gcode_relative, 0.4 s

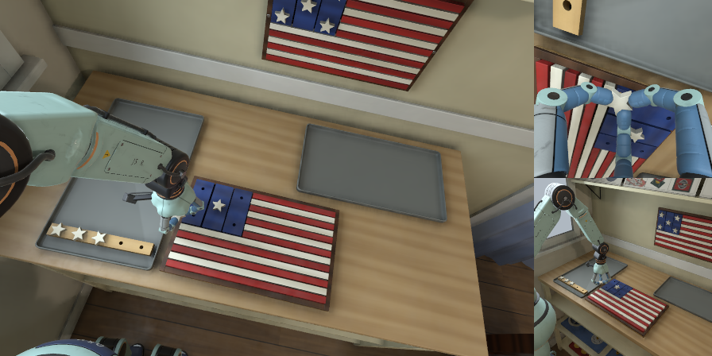R 415 -127 899, -2 2 -100, 97 -23 -2, 18, tips 0 -21 133, 13 8 132, -11 8 132. Base. Camera 160 -308 1647, 47 -3 -88, 14 -99 10

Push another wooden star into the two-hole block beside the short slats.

G91 G1 X35.7 Y-55.7 Z-0.1 A0.2 B0.5 C3.8 S2.9
